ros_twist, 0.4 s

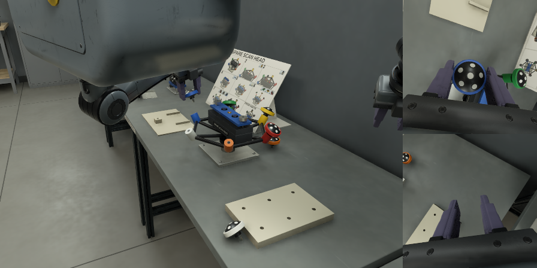R 530 -186 266, 51 26 -82, 45 -89 0, 36. L 477 445 192, 23 17 -96, 96 -18 20, 52. Base. Camera -193 -383 531, 59 68 -43, 75 -66 0

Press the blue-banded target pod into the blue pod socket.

right_twist: {linear: {x: 0.000, y: 0.000, z: 0.000}, angular: {x: 0.00, y: 0.00, z: 0.00}}
right_gripper: {position: 0.036}
left_twist: {linear: {x: 0.000, y: 0.011, z: -0.092}, angular: {x: -0.03, y: 0.01, z: 0.11}}
left_gripper: {position: 0.042}
cmd_vel: {linear: {x: 0.000, y: 0.000}, angular: {z: 0.000}}
